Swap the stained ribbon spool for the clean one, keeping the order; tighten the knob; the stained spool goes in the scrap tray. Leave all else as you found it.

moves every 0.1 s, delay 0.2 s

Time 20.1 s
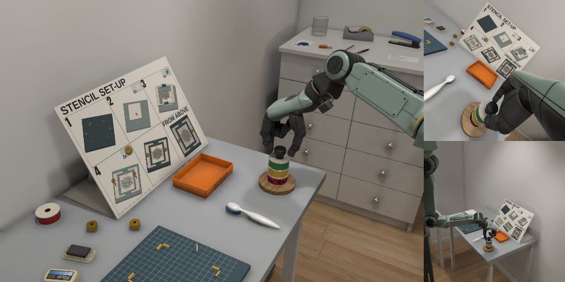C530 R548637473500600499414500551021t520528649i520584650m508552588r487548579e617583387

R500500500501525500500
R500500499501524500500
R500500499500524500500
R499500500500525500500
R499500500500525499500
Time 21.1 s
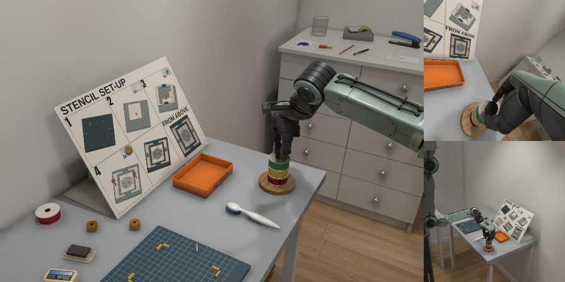C530 R548637473500600500494500600021t520528649i520584650m508552589r487548579e621582386

R499500500499536499500t500503500i500497500
R499500500499540499500t500505500i501495500
R499500499499541499500t500505500i501495500
R500500499499527499500t500505500i501495500
Rt500504499i500495499
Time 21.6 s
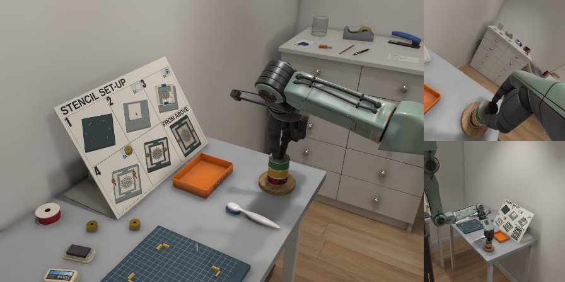C530 R548637473499600501559500581016t520531649i520581650m508552589r487548579e607582396

Rt501518495i502481495m500500497r500500498
R501500499500498500500t503529490i505470489m500500496r500500496
R500500500500483500500
R500500500499466500500i505473490m500500496r500500496
R500500500500460500500t503524492i503475491m500500496r500500497
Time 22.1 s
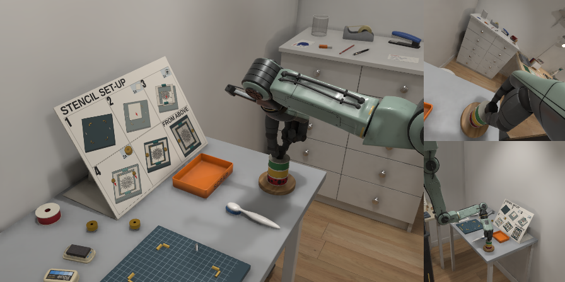C530 R548637473500600501568500573011t520535648i521578650m508553586r487549577e601582400

R500500500500462500500t503522493i502477492m500500496r500500497
R500500500500464501500t503520494i502479493m500500496r500501497
R500500500500467501500t501517495i503482495m500500496r500501497
R500500500501471501500t501516495i503483495r500501497
R500500500501473501500t500516496i502484496m500501497r500501497
